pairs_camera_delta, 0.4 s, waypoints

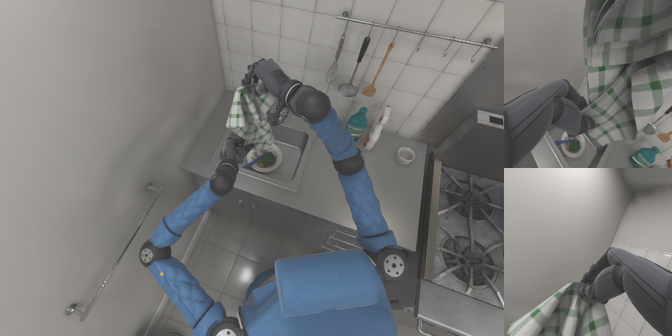R -11 -229 713, -52 -2 85, -33 -92 -22, 0, tips 16 36 124, 24 53 126, 6 53 126, -13 48 121. L -9 -88 938, 72 -26 64, 60 69 -39, 0, tips 16 -36 124, 24 -51 125, 6 -50 125, -13 -48 121. Camera 1491, -4 -48 -88

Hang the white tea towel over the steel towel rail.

R: position x=+0 y=-2 z=-2 rotation rx=+0.0 ry=+0.0 rz=+0.0 grip=-1 thumb thumb_x=+5 thumb_y=+35 thumb_z=-16 index index_x=-2 index_y=-22 index_z=-10 middle middle_x=+0 middle_y=-12 middle_z=-6 ring ring_x=+0 ring_y=+0 ring_z=+0 | L: position x=+0 y=-1 z=-3 rotation rx=-0.3 ry=+0.0 rz=+0.0 thumb thumb_x=+5 thumb_y=-33 thumb_z=-17 index index_x=-2 index_y=+21 index_z=-10 middle middle_x=+0 middle_y=+10 middle_z=-6 ring ring_x=-1 ring_y=+0 ring_z=+0
